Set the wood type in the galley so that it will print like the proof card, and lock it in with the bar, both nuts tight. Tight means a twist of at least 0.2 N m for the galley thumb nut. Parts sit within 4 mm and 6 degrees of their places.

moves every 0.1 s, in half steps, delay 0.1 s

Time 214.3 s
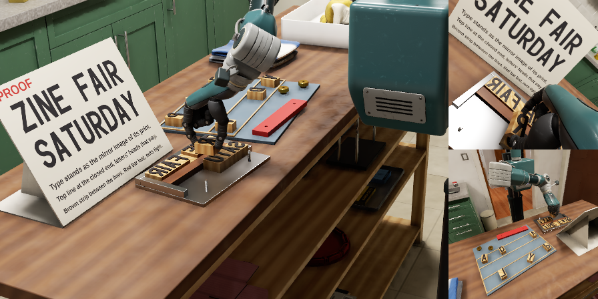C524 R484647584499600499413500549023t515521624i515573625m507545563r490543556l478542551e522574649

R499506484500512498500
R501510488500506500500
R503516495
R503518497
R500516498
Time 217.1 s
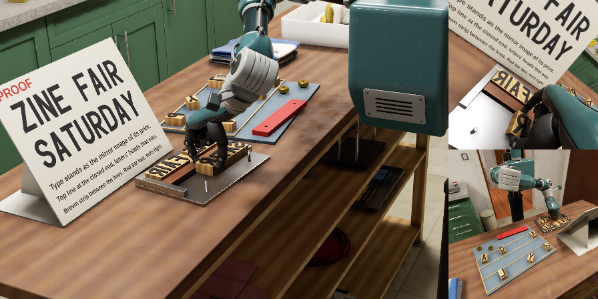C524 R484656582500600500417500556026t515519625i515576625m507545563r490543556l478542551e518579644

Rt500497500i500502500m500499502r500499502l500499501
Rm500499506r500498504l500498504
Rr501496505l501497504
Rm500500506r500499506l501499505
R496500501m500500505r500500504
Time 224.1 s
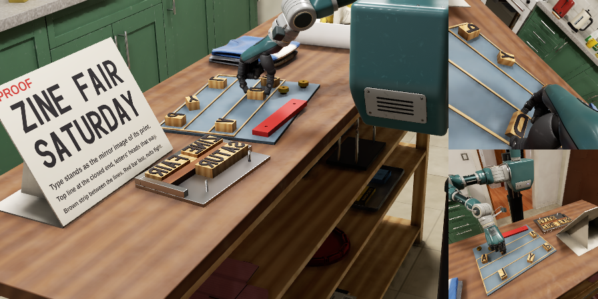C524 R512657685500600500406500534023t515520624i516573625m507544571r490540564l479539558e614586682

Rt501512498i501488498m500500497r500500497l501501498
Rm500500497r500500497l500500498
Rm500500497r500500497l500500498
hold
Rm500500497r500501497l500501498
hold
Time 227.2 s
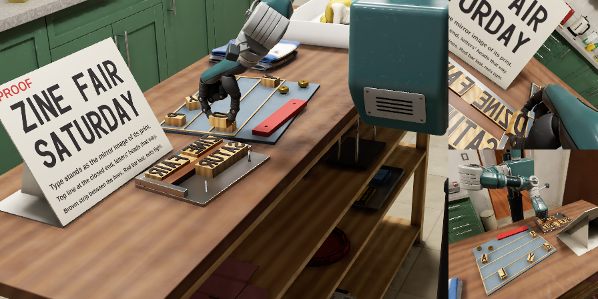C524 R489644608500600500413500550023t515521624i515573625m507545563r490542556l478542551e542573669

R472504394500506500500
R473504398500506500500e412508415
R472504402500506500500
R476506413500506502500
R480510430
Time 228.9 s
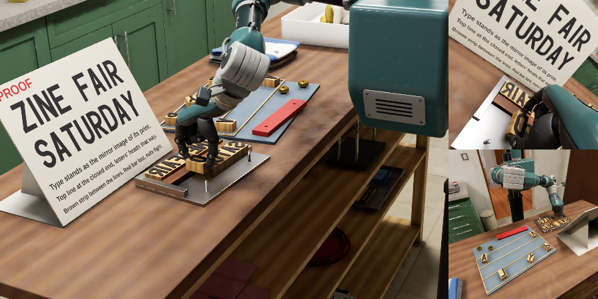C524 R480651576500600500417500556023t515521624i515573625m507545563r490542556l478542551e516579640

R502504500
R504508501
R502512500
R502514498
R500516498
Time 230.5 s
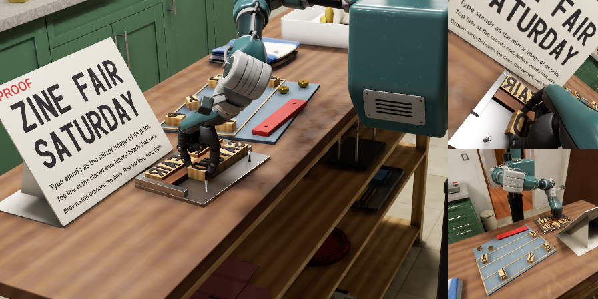C524 R481656577500600500417500556024t516520625i515573625m507545563r490543556l478542551e516582641

Rt500499500i500502500
Rt500498500i500502500
Rt500497500i500503500
Rt500497500
Rm500499505r500500503l500500502
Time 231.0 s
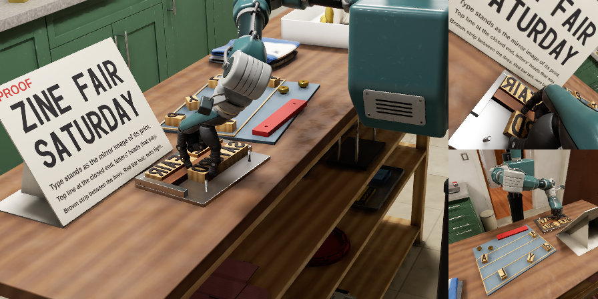C524 R481656577500600500417500556029t516517625i515577625m507545563r490543556l478542551e516582641

Rt499499500m500498507r500500504l501498505
Rm500498507r500499503l501497504
R498498500m500500506r500498505l500498504
R496498501r500498505l500500503
R493498503m499501503r500500503
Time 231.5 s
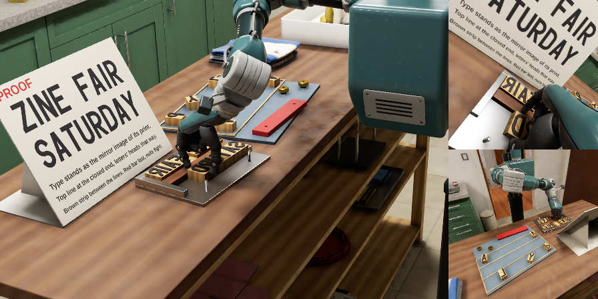C524 R480656578500600500417500556030t515516625i515577625m507543573r490541563l478539557e516582641

Rr500500502l500500502
Rm500500501
hold
Rr500499501l501500501
hold
Rt500501499
hold
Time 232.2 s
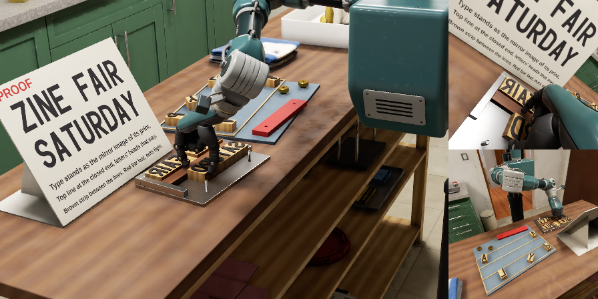C524 R480655578500600500417500556031t515515624i515577625m506543574r490540566l479539560e516582641

R501494496t500502500
R501488496
R501480496e500482498
R502476498
R502472498t500499500
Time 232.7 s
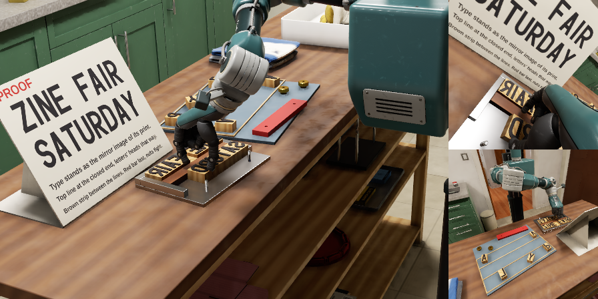C524 R480652578500600500417500556029t515517624i515577625m506543574r490540566l479539560e516579641

R502472500
R503478505500496500500
R506488510500492500500
R510496521500486500500
R512498529500478500500
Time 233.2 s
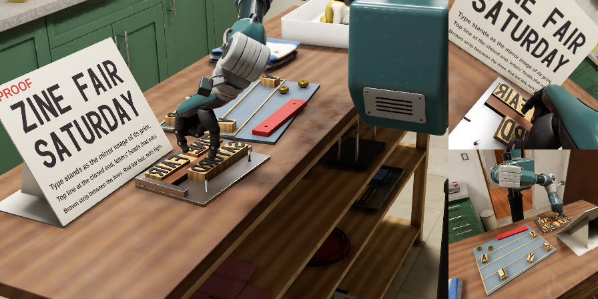C524 R481648580500600500414500551030t515516624i515577625m506543574r490540566l479539560e519576645

R514496538500472500500
R519494543500466500500
R521494552500462500500e570484575
R520498558500460500500
R519498562500458500500
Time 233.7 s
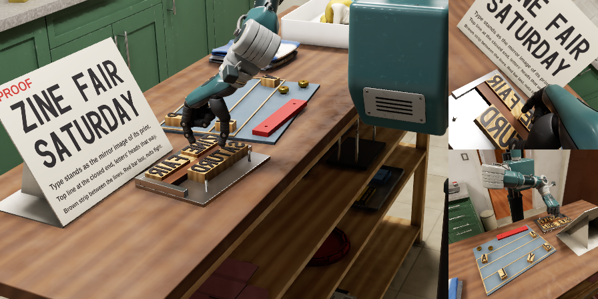C524 R485647592500600500403500524030t515516624i515577625m506543574r490540566l479539560e534573662

R519498562500458500500
R518496559500458500500e597492562
R519498555500460500500
R519496553500460500500
R521498556500460500500
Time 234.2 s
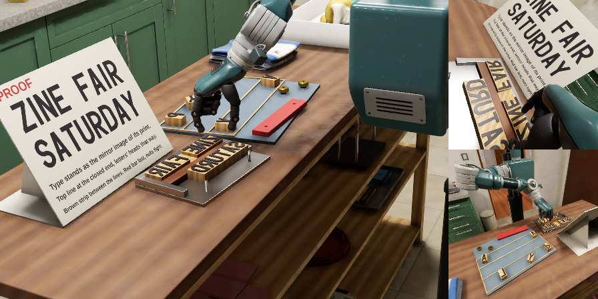C524 R489647608500600500401500488030t515516624i515577625m506543574r490540566l479539560e557572677

R521500556500458500500
R521502556500458500500e577484521
R521500556500458500500
R518498557502460500500e566502514
R518498559502458500500e562526516
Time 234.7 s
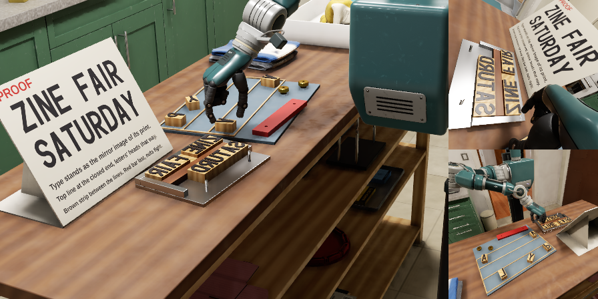C524 R494647623500600500411500454030t515516624i515577625m506543574r490540566l479539560e576570682

R518498559500458500500
R518500559500458500500
R520500558500458500500
R521498556500456500500
R521496554500456500500
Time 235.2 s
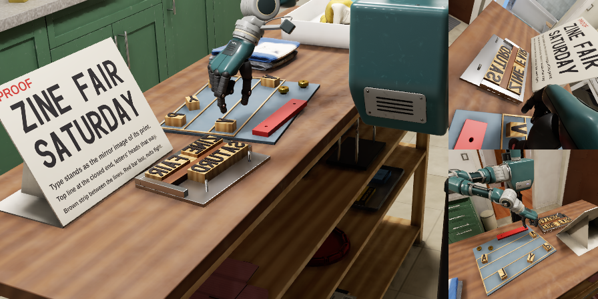C524 R499646638500600499433500426030t515516624i515577625m506543574r490540566l479539560e587578685

R521498556500458500500
R520500560500458500500
R517502561502458500500e494508501
R517504561502458500500
R518502559502458498500
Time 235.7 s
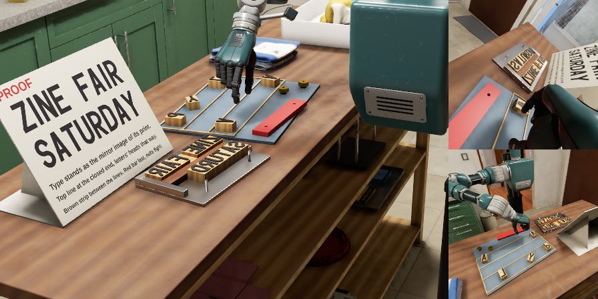C524 R503646654500600500464499407030t515516624i515577625m506543574r490540566l479539560e588582685

R520502560500458498500
R520498558500458500500
R523498556500458500500i500501500
R521498554502458500500e472498498
R519500555502458498500
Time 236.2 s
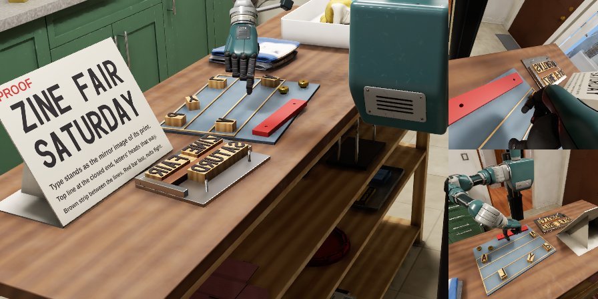C524 R508647669500600499499499400030t515516624i515578625m506543574r490540566l479539560e583583685

R518500557502460498500
R520500558500460498500
R522500558502458500500
R520500558502458500500
R521502556502458498500e464498494
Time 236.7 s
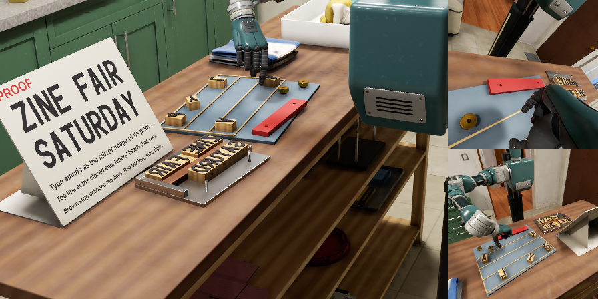C524 R513647684499600499535500406030t515516624i515578625m506543574r490540566l479539560e577584684

R519504555500460498500
R521502556502458500500
R523502556502458500500
R523504554502460498500
R520506551502464498500
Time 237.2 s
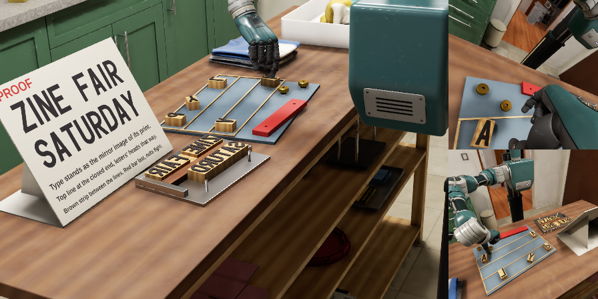C524 R518648699500600499565499424030t515516624i515578625m506543574r490540566l479539560e570584683

R515506544502468498500e477498493
R513504536502472500500
R509502523502480500500
R507504514502488500500
R503508507
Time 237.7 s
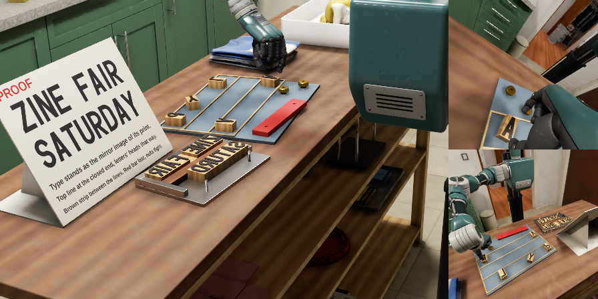C524 R520649707500600500580500439030t515516624i515578625m506543574r490540566l479539560e567584682

R502516500500498500500
R501518496
R501514494
hold
hold
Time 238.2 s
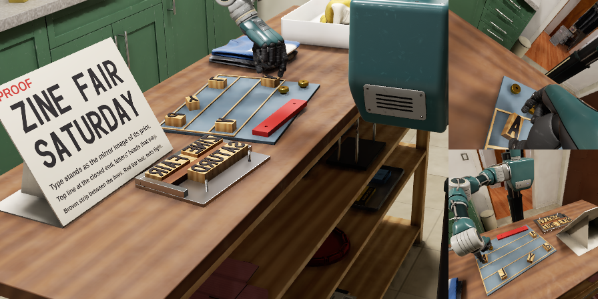C524 R520653708500600499580500440030t515516624i515578625m506543574r490540566l479539560e567586682

hold
R501502496
R501508496502500500500
R501512496
R501512496
R501510496
